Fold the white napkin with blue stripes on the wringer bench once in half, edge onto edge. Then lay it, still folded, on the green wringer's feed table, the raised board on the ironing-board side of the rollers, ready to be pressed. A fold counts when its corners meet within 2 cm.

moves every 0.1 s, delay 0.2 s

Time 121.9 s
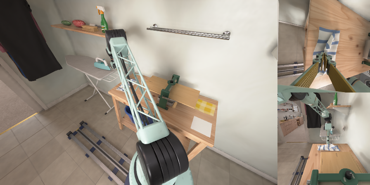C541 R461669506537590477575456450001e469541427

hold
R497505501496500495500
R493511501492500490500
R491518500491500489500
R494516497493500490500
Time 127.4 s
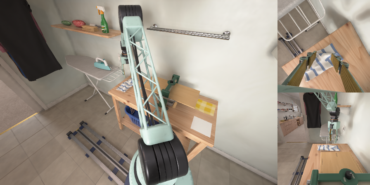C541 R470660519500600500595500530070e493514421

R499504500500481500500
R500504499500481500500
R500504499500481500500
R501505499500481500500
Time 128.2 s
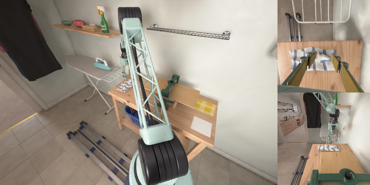C541 R470664518500600500564500577070e492516422

R501511499501482500500
R501517499500484500500
R502523499500490500500
R501525500
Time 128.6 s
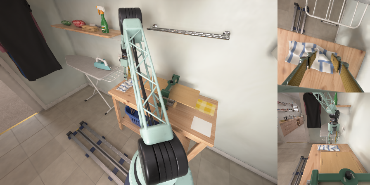C541 R470666518500600500544500590070e492516422

R500517499
hold
hold
hold
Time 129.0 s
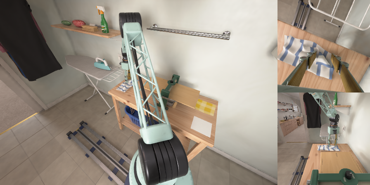C541 R471676517500600500532500595070e492521425

hold
R500500500
R501500501
R503500505
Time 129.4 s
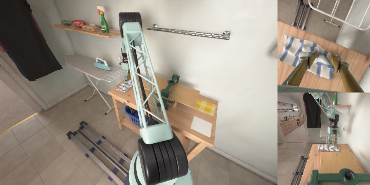C541 R471676517500600500532500595070e492521425

R504499508500499500500
R503498510500498500500
R501497510500497500500
R500496509500494500500
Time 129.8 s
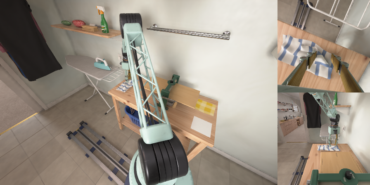C541 R472675519500600500532500595070e492522425

R498495508500492500500
R497495509501490500500
R496497510501489500500
R496499510500488500500
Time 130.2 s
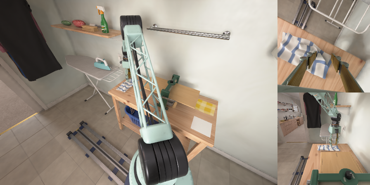C541 R471673523500600500523500597070e493524427

R496499508500489500500
R497499505501493500500
hold
hold
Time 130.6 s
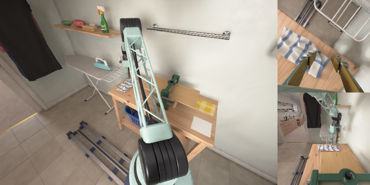C541 R470673527500600500507500600070e492527428

hold
R501496493500506500500
R503493487500511500500
R504495483500514500500
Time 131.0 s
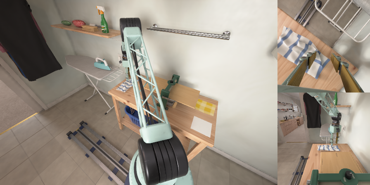C541 R470673527500600500507500600070e492527428

R504502483499514500500
R503512488499510500500
R501515495
R500512499
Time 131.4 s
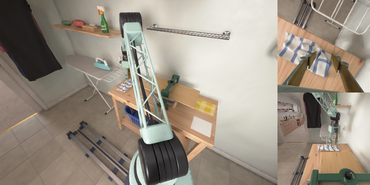C541 R471672521500600501524499597070e492521425

hold
hold
hold
R503501505
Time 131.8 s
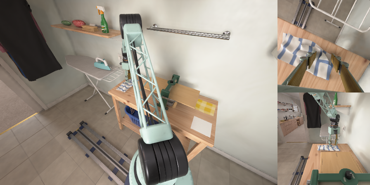C541 R471676520500600500527500596070e492523426

R506501510
R507502512
R506501512500499500500
R504499513500496500500
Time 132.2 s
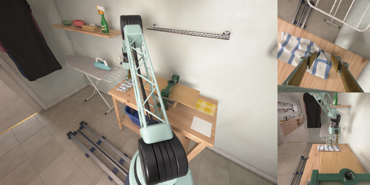C541 R473676522500600500527500596070e493524426

R503499514500494500500
R501501513500493500500
R500500513501492500500
R499499514501492500500
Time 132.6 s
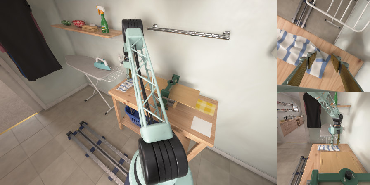C541 R474676527500600499522501597070e494529429

R498499513501492500500
hold
R499500502
hold
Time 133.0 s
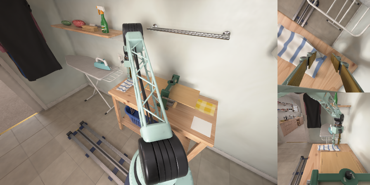C541 R474676533500600499510501600070e494534431

hold
hold
R500500500
hold
R501500503500499500500
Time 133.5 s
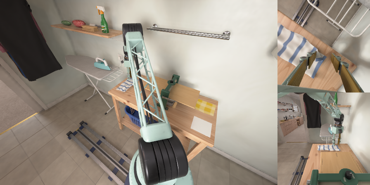C541 R474676533500600500510500600070e494534432

R502499510500497500500
R503498516500496500500
R504498520
R504495520
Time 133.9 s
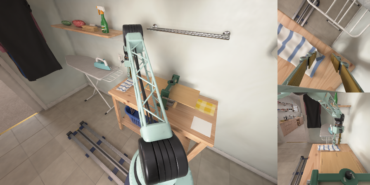C541 R474676534500600500508500600070e494535432

R504489519501501500500
R503479513501504500500
R501470500501507500500
R499465485501510500500
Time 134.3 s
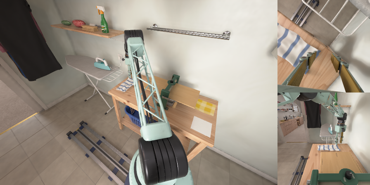C541 R476672543500600500507500600070e496543435

R496467468501511500500
R493473457500512500500
R490478450499513500500
R488480448498515500500
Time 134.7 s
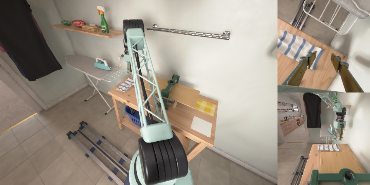C541 R475659535500600501521499598070e496529430

R485483447498517500500
R484486451497517500500
R484489458497516499500
R488494470497512499500
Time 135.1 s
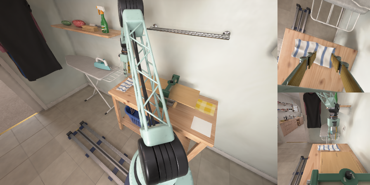C541 R470651514499600503543498590070e494506416

R493498484497506500500
hold
hold
hold
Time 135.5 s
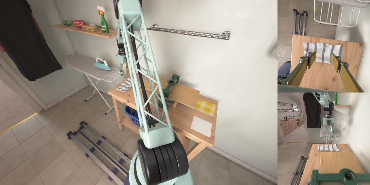C541 R466649503500600502555498583070e491497408

hold
R504511497499501500540
R508524494500501500540
R511537492500500500540
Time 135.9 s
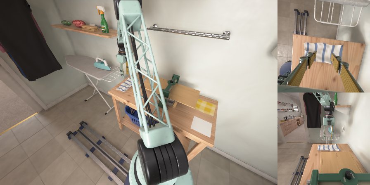C541 R466649503500600500555500584070e491498409

R512542491500500500540
R511545492500500500540
R509545494500500500533
R505535497
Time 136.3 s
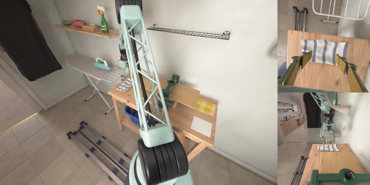C541 R470665500500600500556500583113e492502412

R503526498
R501513499
hold
hold
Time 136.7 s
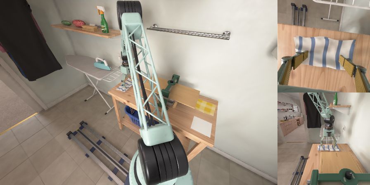C541 R473678499500600499555501583140e492510418

hold
R500501500
hold
R500501500
hold
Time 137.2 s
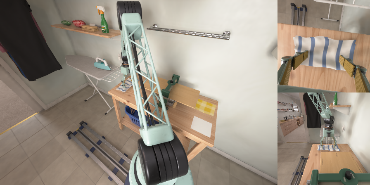C541 R472679499500600500555500583140e492510418

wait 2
R500501500
hold
R500502500
R500502500
R500502500
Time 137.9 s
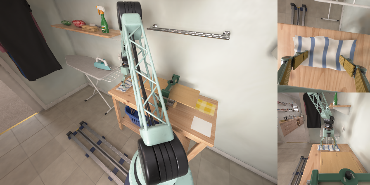C541 R472679499500600500555500583140e492510418

R500502500
hold
hold
R501501499
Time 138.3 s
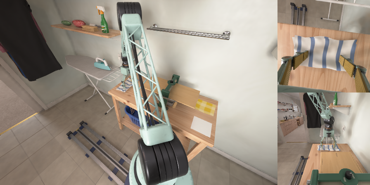C541 R472680499500600500555500583140e492511419

R503501497
R505501495
R506501494
R506501494
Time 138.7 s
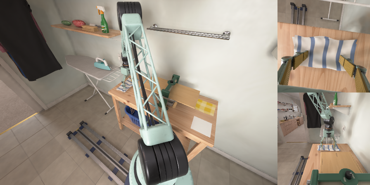C541 R473680498500600500555500583140e492511418

R506502495
R504502496
hold
hold
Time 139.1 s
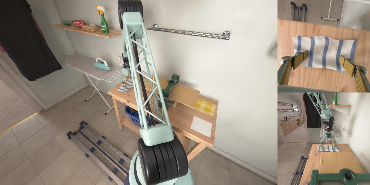C541 R476680496500600500555500583141e493509418

hold
R503499497
R507497495
R510498493
R511499493
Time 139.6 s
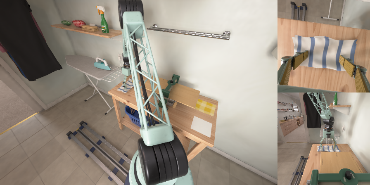C541 R477680495500600500555500583140e494508417

R512500493
R512500492
R512500492
R510501493
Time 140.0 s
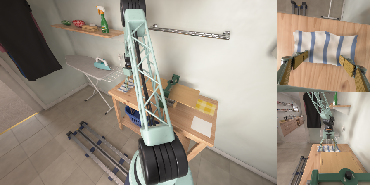C541 R481679492500600500555500583140e496506416

R506500496
hold
hold
R500500500
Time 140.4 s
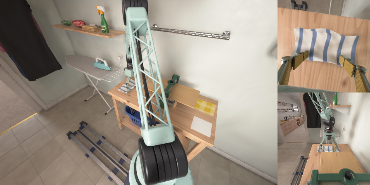C541 R485680490500600500555500583140e499504415

hold
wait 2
R500499500
hold
hold
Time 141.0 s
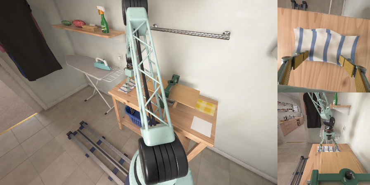C541 R485680489500600500555500583140e499504415

hold
R501500496500499500500
R501500492500497500500
R501500490500496500500
R501500491500496500500
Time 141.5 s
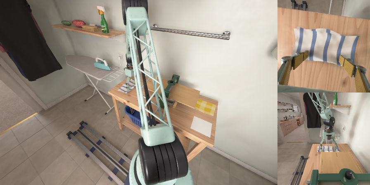C541 R485679489500600500555500583140e499504415

R500500495
R500500498
hold
hold
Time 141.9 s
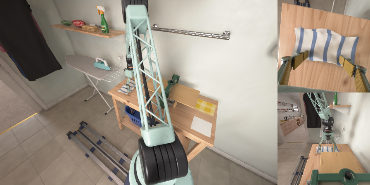C541 R485679486500600500551500586140e499502414

R494500491
R487500482
R483500476
R483500477500501500500
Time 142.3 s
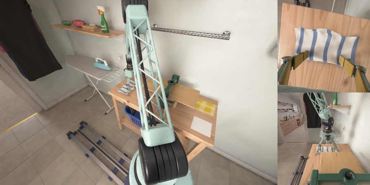C541 R484679484500600500551500586140e498502413

R484500477
R483499477
R483500476
R483500477
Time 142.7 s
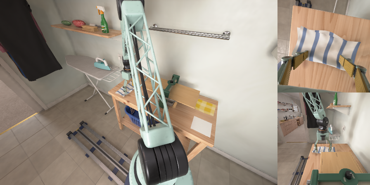C541 R477679475500600501552499586140e493498409

R484500478499500501500
R487500481
R492500489
hold
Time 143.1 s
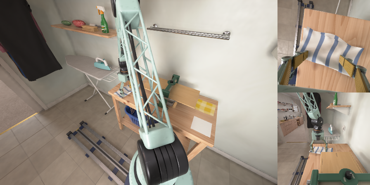C541 R471679465500600501552499586140e488494405

hold
hold
hold
R500491500500502500490
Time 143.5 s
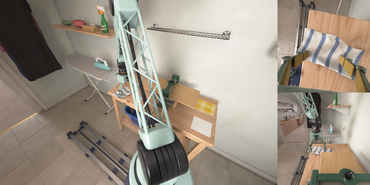C541 R468679462500600500552500586140e487494404

R500482502500503500490
R499482506499508500470
R498490511499513500500
R497498514499516500500
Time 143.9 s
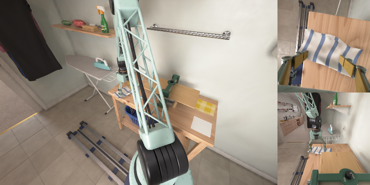C541 R469677462500600500553500585140e488491402

R497501514500516500500
R498508511500512500500
R499513506500506500500
R500510502501502500500
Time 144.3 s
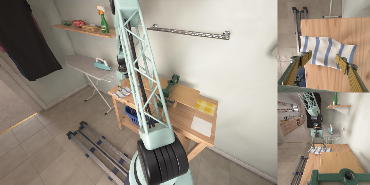C541 R467673468499600499570501571110e488492403

hold
R500499500501500500500
hold
hold
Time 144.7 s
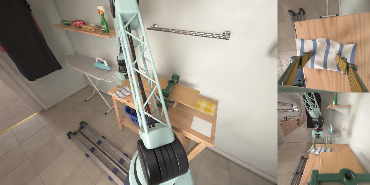C541 R467677469500600499574501567110e487495406

R500500500
R500502500
R500503500
R500503500
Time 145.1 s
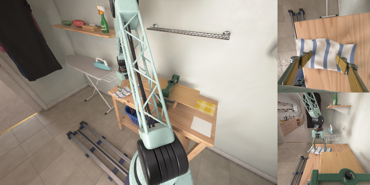C541 R467677469500600500574501567110e487495405

R500503500
R500503500
R500503500
R499503499
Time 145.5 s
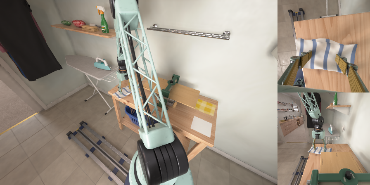C541 R467678469500600500574500567110e487496406

R495503499500496500500
R491503498499491500500
R489503498499489500500
R489503498500488501500
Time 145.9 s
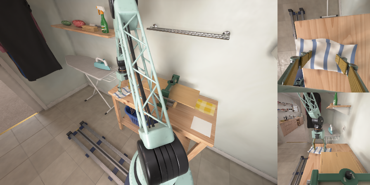C541 R466678469500600500572500570110e486496406

R488503498500488501500
R488503498499489501500
R492503499499493500500
hold
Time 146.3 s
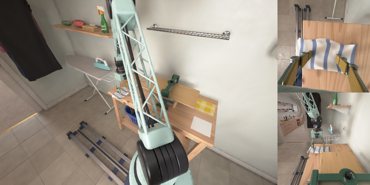C541 R462678469500600500559500581110e483496405

hold
hold
hold
hold
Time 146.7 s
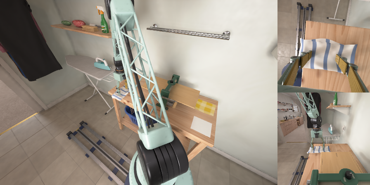C541 R460678468500600500556500583110e482497405

hold
R500498500500500500480
R500488500501500500500
R499476498502500500500
R496467493506499497500
R492467487510499493500
